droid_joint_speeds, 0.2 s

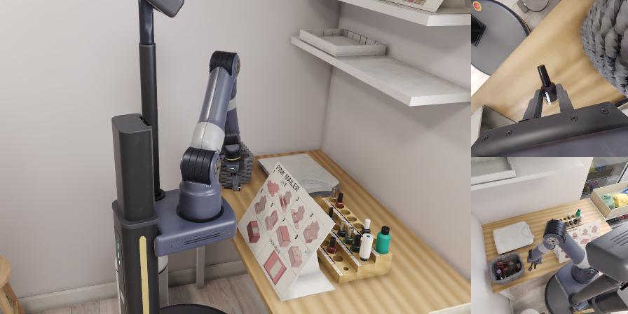R joints -48 46 108 -19 26 97, 330 252 66, 12 -8 -99, 53 85 0, 29. Torso joints 534. Base. Camera -482 -1271 1034, 42 80 -44, 89 -45 4

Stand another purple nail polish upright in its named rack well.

[0.00, 0.20, 0.01, -0.15, -0.19, 0.17, 0.79, 0.000, 0.000, 0.000, 0.00]
